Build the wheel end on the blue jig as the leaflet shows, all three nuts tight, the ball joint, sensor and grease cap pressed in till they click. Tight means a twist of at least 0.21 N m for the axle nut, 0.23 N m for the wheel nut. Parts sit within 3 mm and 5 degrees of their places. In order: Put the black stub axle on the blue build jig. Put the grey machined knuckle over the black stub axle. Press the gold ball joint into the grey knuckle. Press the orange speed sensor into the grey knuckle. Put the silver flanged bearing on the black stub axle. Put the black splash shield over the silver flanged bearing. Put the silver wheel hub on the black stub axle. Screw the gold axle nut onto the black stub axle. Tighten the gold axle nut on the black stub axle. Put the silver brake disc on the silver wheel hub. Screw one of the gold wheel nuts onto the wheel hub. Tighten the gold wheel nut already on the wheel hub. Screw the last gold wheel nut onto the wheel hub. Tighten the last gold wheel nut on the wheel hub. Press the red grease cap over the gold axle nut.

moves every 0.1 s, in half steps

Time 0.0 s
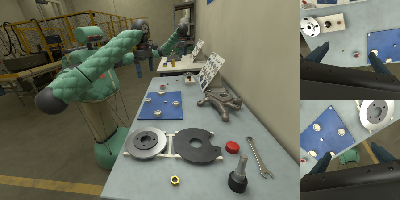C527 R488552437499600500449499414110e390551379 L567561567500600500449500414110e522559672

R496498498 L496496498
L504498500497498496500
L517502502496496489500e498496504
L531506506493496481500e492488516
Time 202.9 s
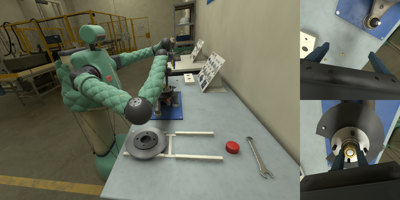C527 R515595490499600499402499482030e477572375 L530582555500600500400500492110e504553675

R496496498501500498496
hold
R498496499500500500496
hold
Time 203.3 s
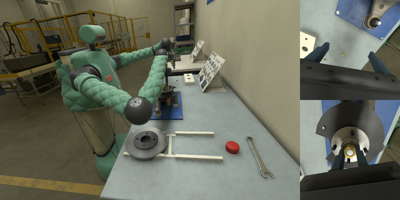C527 R515595490499600499402499482029e477572375 L530583555500600500400500492110e504553675

hold
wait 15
R496496498500510500500
R496496498500540500500
R496496498500568500500
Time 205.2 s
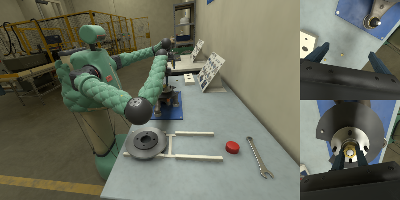C527 R515595490499600499400499502029e477572375 L530583555500600500400500492110e504553675

R496496498500578500500
R496496498500578500500
R496496498501576498500
R498496499501580498500
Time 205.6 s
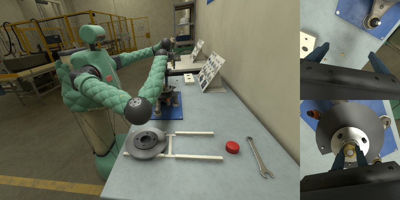C527 R515595490499600500418500558030e477572375 L530583555500600500400500492110e504553675

R498498499500580500500
R498496499500580500500
R498496499500580500500
R498498499500578500500
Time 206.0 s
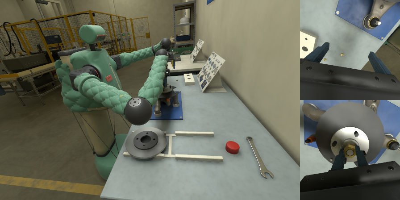C527 R515595490499600500465499594029e477572375 L530583555500600500400500492110e504553675

R498498499500578500500
R498498499500580500500
R498498499500580500500
R498498499500580500500
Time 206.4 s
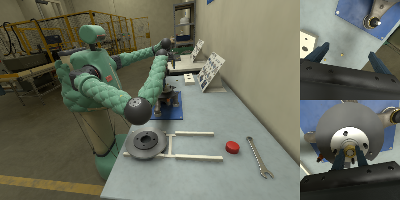C527 R515595490499600501524499597029e477572375 L530583555500600500400500492110e504553675

R498498499500580500500
R498498499500580500500
R496498498500582500500
R496498498500578500500
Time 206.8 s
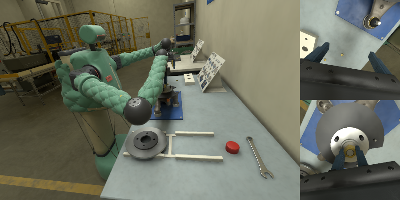C527 R515595490500600501575499566029e476572374 L530583555500600500400500492110e504553675

R498498499500578500500
R498498499500578500500
R498498499500570500500
R496496498500540500500
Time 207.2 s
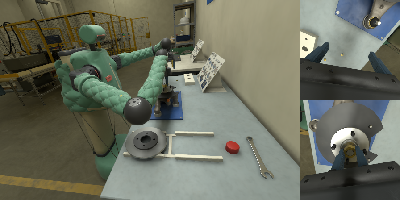C527 R515595489500600501598499520029e476572374 L530582555500600500400500492110e504553675

hold
hold
R496498498500500500516
hold
hold
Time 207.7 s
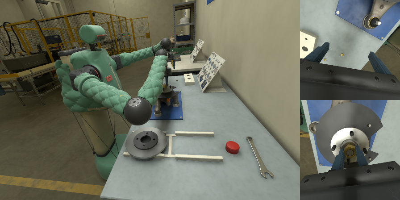C527 R515595489500600501598499518035e476572374 L530582555500600500400500492110e504553675

hold
hold
hold
hold
R498496499
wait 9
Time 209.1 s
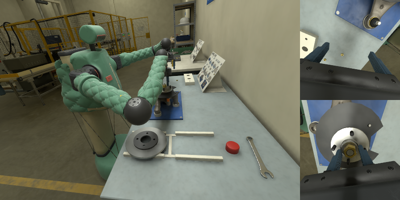C527 R515595489500600501598500518045e476572374 L530583555500600500400500492110e504553675

R496498498500492500500
R496498498500470500500
R498498499500448500500
R498498499500440500500
